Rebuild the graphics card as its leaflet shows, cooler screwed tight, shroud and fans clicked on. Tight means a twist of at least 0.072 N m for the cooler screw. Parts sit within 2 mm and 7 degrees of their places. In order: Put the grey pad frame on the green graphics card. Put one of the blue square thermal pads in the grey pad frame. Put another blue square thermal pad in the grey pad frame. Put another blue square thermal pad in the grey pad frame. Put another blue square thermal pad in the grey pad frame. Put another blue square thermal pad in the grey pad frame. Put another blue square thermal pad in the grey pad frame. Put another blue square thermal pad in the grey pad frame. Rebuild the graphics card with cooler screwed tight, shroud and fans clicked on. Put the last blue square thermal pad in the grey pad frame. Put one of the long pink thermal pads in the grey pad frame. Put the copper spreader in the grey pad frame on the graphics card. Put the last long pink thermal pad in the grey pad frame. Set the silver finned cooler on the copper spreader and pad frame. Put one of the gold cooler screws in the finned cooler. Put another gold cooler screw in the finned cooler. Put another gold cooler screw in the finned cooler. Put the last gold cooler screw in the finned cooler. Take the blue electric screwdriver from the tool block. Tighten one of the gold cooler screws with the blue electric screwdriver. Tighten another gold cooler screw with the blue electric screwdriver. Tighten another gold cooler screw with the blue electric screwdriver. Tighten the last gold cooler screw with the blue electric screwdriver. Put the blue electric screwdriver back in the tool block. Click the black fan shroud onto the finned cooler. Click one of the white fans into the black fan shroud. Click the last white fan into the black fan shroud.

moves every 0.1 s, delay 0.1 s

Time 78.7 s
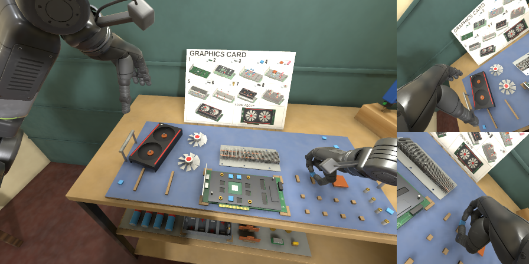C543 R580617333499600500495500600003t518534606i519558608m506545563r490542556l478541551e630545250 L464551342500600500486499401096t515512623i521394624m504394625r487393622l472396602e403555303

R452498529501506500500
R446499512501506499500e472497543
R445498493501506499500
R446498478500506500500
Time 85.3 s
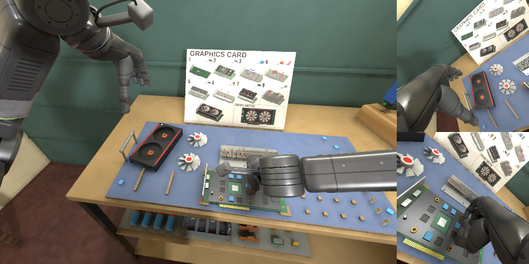C543 R536617324500600501514499599011t518529606i518566608m506543574r490540566l478540558e608544279 L464552342500600500486500401096t515512623i521394624m504394625r487393622l472396602e404555303

R533492513500497500500
R546497519500496500500l500499501
R555499523500496500500e530498467
R558499526500496500500e525498469
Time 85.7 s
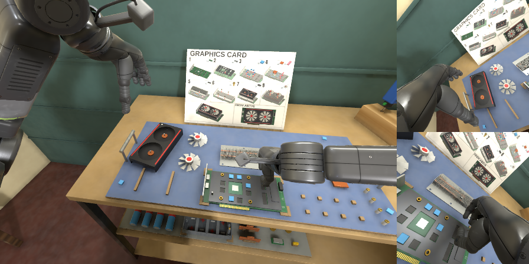C543 R552614332500600501509499600011t518529606i518566608m506543574r490540566l478539560e618544269 L464552342500600500486500401096t515512623i521394624m504394625r487393622l472396602e403555303

R558499526500495500500e521500472
R558498525501495500500e518501474
R560498525501496500500
R561497526501496500500
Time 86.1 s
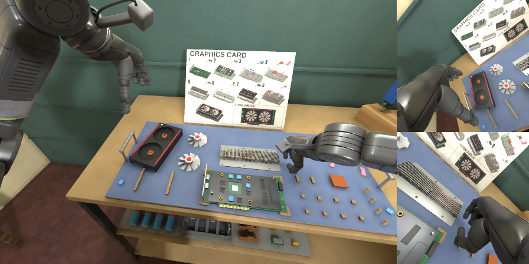C543 R573614341500600501503499600011t518529606i518566608m506543574r490540566l478539560e625544259 L464552342500600500486500401096t515512623i521394624m504394625r487393622l472396602e403555303

R560499525500496500500
R559500526500495500500
R559499527501495500500
R558499526501495500500
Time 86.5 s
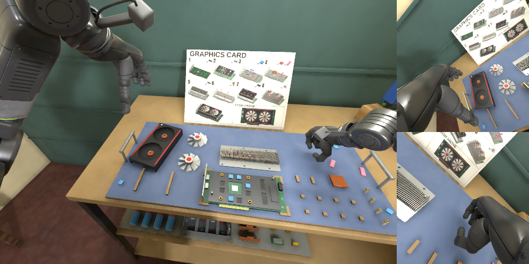C543 R599614353499600500497500600011t518529606i518566608m506543574r490540566l478539560e627546257 L464552342500600500486500401096t515512623i521394624m504394625r487393622l472396602e403555303

R559498526501495499500e493508514
R553502523501496499500e491513516
R545509520501496499500e488518520
R529517512
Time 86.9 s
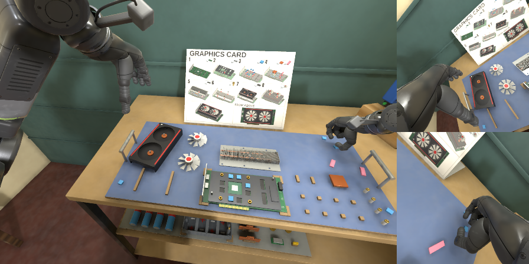C543 R618615362499600501492499600011t518529606i518566608m506543574r490540566l478539560e623551262 L464551342500600500486500401096t515512623i521394624m504394625r487393622l472396602e403555303

R514518506
R504514501
R500506500
hold
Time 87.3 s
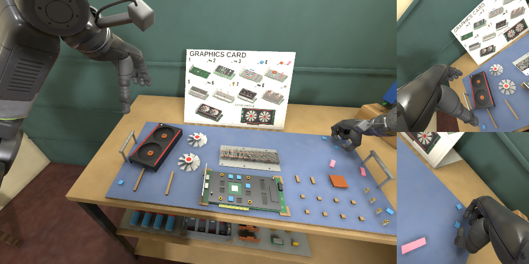C543 R624622365499600501490499599011t518529606i518566608m506543574r490540566l478539560e621556265 L464552342500600500486500401096t515512623i521394624m504394625r487393622l472396602e403555303

hold
hold
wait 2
R498498499
hold
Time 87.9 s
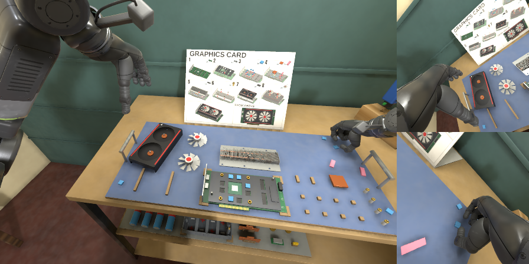C543 R624622365499600501490499599011t518529606i518566608m506543574r490540566l478539560e621556265 L464552342500600500486500401096t515512623i521394624m504394625r487393622l472396602e403555303

hold
hold
R498503498500499500500
R498508498500498500500
R498509498
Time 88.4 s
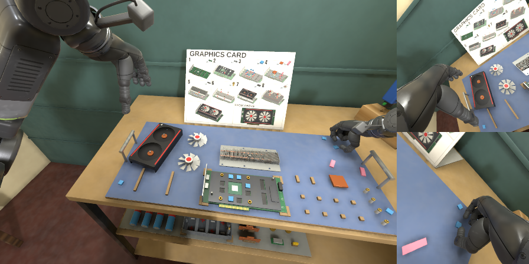C543 R624624364499600501489499599011t518529606i518566608m506543574r490540566l478539560e621557265 L464552342500600500486500401096t515512623i521394624m504394625r487393622l472396602e403555303

R499506499
R499503499
R499502499
hold
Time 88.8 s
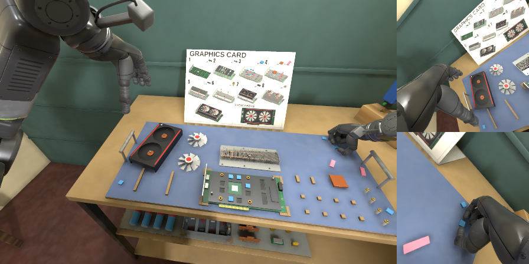C543 R624626364499600501488499599011t518529606i518566607m506543574r490540566l478539560e621558265 L464552342500600500486500401096t515512623i521394624m504394625r487393622l472396602e403555303

hold
Rt500502500i500498500
Rt499505500i500496500
Rt500505500
Ri501496500
Ri500496500
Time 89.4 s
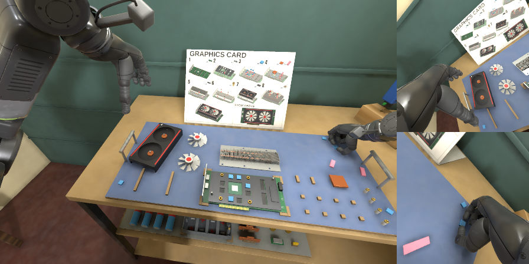C543 R623626365499600501488499599004t518533606i518562607m506543574r490540566l478539560e621558265 L464552342500600500486500401096t515512623i521394624m504394625r487393622l472396602e403555303

Rt500501500i500496500
Rt500501500i500496500
Rt500498500i500499500
Rt500501499i500498499m500500499r500500499l501501499
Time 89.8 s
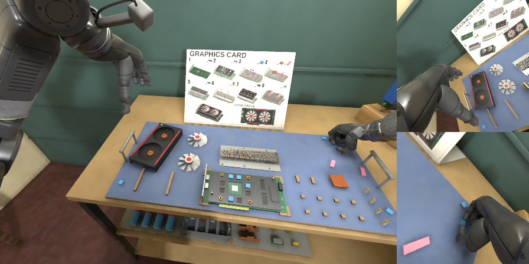C543 R623626365499600501488499599003t518533606i518560608m506543574r490540566l478539560e621558265 L464552342500600500486500401096t515512623i521394624m504394625r487393622l472396602e403555303

Rt501504498i501496498m500500497r500500497l501500497
Ri501496498l501501497
Rt500504498i501495498m500500497r500500497
R499498499t500504498m500500497r500500497l501500497
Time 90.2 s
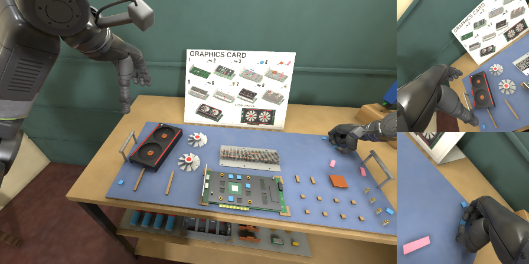C543 R624626364499600501488499599002t518534606i518559607m506543570r490540563l479540557e621558265 L464552342500600500486500401096t515512623i521394624m504394625r487393622l472396602e403555303

R499497499m500500497l500500498
R499495499m500500497r500500497l500500498
R499492499t500505498i501494498m500500497r500501497l500500498
R499490499
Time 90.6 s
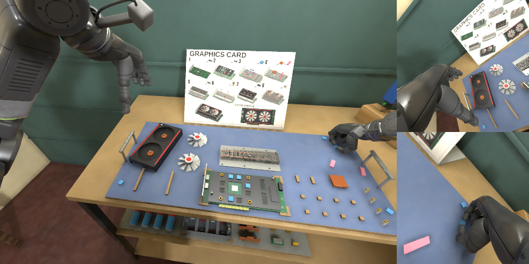C543 R623625364499600501488499599002t518534606i518559608m506543567r490540560l479540554e621557265 L464552342500600500486500401096t515512623i521394624m504394625r487393622l472396602e403555303

R499492499m500500497r500501497l500501498
hold
hold
Rm500501499r500501499l500501499
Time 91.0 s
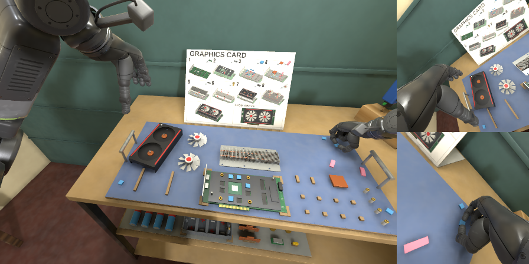C543 R623623364499600501488499599002t518534606i519559608m506544563r490542557l478541551e621557265 L464552342500600500486500401096t515512623i521394624m504394625r487393622l472396602e403555303

hold
R499495499
R498489499500499500500m500501499r500501499
R492483496500495500500
R481481490500491500500
R468485482500486500500e510490486
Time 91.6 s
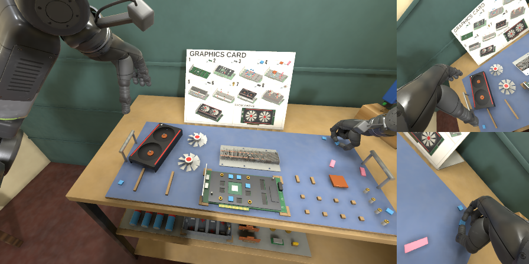C543 R620618363499600501482499598003t518534606i519559608m506545563r490543556l478541551e623554263 L464552342500600500486500401096t515512623i521394624m504394625r487393622l472396602e403555303

R455491476500481500500e510492485
R446497472500478500500e509496486
R443498472500477500500e506497490
R443500471499477500500e504500493
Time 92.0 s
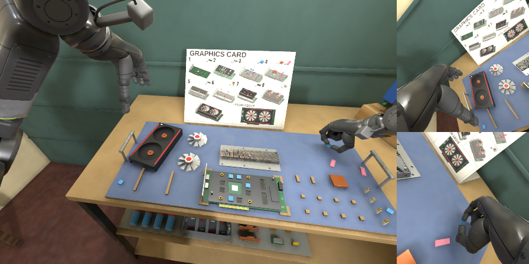C543 R604616354499600501460499592003t518534606i519559608m506545563r490543556l478541551e627551257 L464551342500600500486500401096t515512623i521394624m504394625r487393622l472396602e403555303

R443499471499477500500e502500496
R442499470499477501500
R443499470500477501500
R443499471500477501500
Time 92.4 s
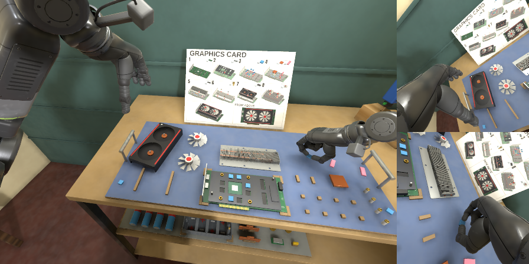C543 R582616343499600500434499575003t518534606i519559608m506545563r490543556l478541551e628552255 L464551342500600500486500401096t515512623i521394624m504394625r487393622l472396602e403555303

R444499471500478500500
R443499471499478500500e492499514
R443499471499478500500e490498517
R444498472500477501500e488499519
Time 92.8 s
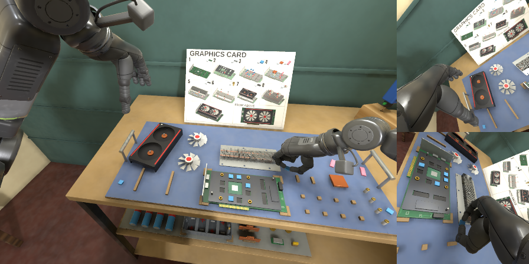C543 R560616331499600500414499551003t518534606i519559608m506545563r490543556l478541551e625552260 L464552342500600500486500401096t515512623i521394624m504394625r487393622l472396602e403555303

R444499470500477501500
R450500473500479501500
R458505477499482500500
R472509485500488500500
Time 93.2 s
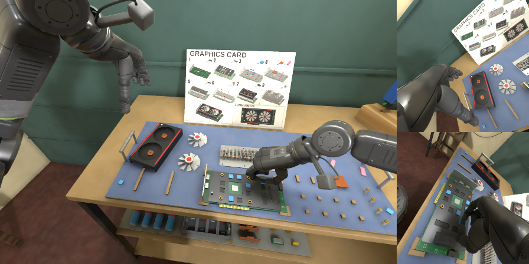C543 R540617320499600500403499523003t518534606i519559608m506545563r490543556l478541551e620553268 L464552342500600500486500401096t515512623i521394624m504394625r487393622l472396602e403555303

R485511492500494500500
R495510496
R499505499500499501500
hold
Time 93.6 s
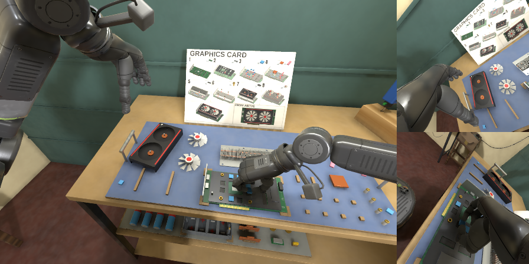C543 R534621317499600499401499515003t518534606i519559608m506545563r490543556l478541551e618555270 L464552342500600500486500401096t515512623i521394624m504394625r487393622l472396602e404555303

hold
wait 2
R501499499
hold
R501499499
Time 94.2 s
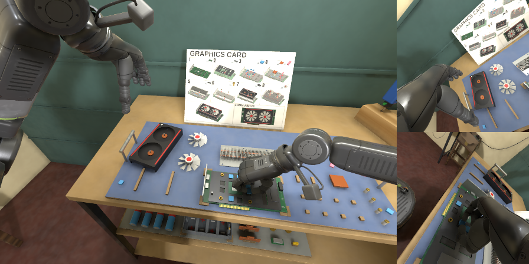C543 R534621317499600499401499515003t518534606i519559608m506545563r490543556l478541551e618556270 L464552342500600500486500401096t515512623i521394624m504394625r487393622l472396602e403555303

hold
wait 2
R500502500
R499504500
R499505500
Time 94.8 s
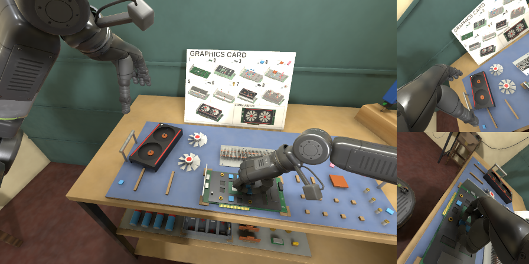C543 R534622317499600499401499515003t518534606i519559608m506545563r490543556l478541551e618556270 L464552342500600500486500401096t515512623i521394624m504394625r487393622l472396602e403555303

R499504500t501504499i501494496
Re499498502
R500501499
hold
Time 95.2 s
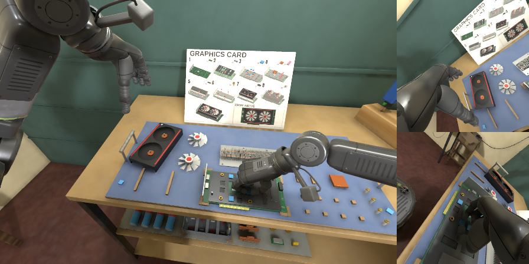C543 R534623317499600500401499515003t518533607i518558607m506545563r490543556l478541551e617556270 L464551342500600500486500401096t515512623i521394624m504394625r487393622l472396602e404555303

hold
hold
Rt500504498i501496498
Rt500501499i500499499
Rt500499500i500501500
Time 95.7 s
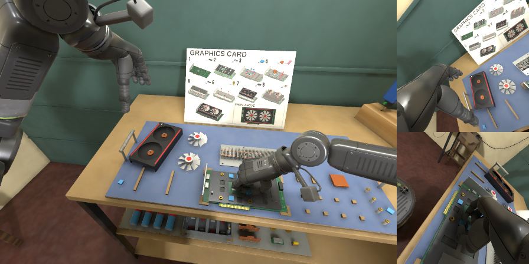C543 R534623317499600499401499515003t518533607i519558607m506545563r490543556l478541551e617556270 L464551342500600500486500401096t515512623i521394624m504394625r487393622l472396602e404555303

R499499499t500498500
R498499499i500501500
R500499499
R503499499
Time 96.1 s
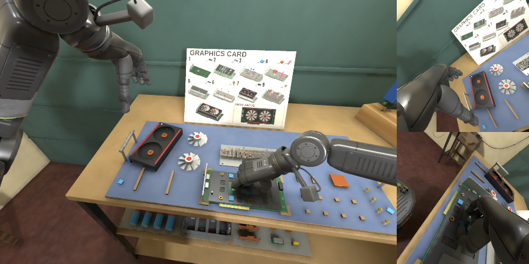C543 R533623317499600499401499515006t518532606i518559607m506545563r490543556l478541551e617556271 L464551342500600500486500401096t515512623i521394624m504394625r487393622l472396602e404555303

hold
R500498499t500497500i499503500
R498496499i499504500m500500501r500500501
R498492499t500498500i500504500m500499502r500499502l500499501
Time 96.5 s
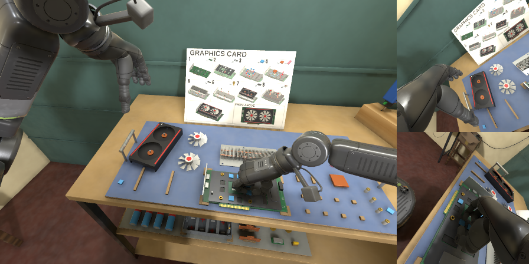C543 R534623317499600499401499515009t518529606i518562607m506545563r490543556l478542551e617556270 L464551342500600500486500401096t515512623i521394624m504394625r487393622l472396602e404555303

R499487500m500499506r500499504
R500484500t499500500i500501500m500500506l501498505
R500487500m500500506r500499506l501499504
Rm500500505
